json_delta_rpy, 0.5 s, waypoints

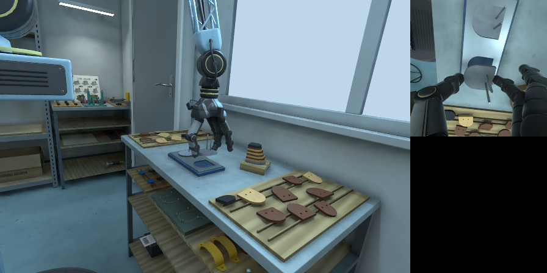R 556 -64 78, 1 0 -100, 99 13 1, 61, tips 0 -44 176, 30 95 176, 0 41 178, -30 95 176. Base. Camera 134 -631 307, 57 78 -25, 81 -58 7

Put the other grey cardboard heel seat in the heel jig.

{"arm": {"position": {"x": 4.0, "y": 9.4, "z": -31.5}, "rotation": {"roll": 0.2, "pitch": 0.1, "yaw": -1.6}, "grip": 0.31, "thumb": {"thumb_x": 0.0, "thumb_y": 8.6, "thumb_z": -1.1}, "index": {"index_x": 0.0, "index_y": 0.2, "index_z": -0.4}, "middle": {"middle_x": 0.0, "middle_y": -12.7, "middle_z": -2.1}, "ring": {"ring_x": 0.0, "ring_y": -0.4, "ring_z": 0.2}}}
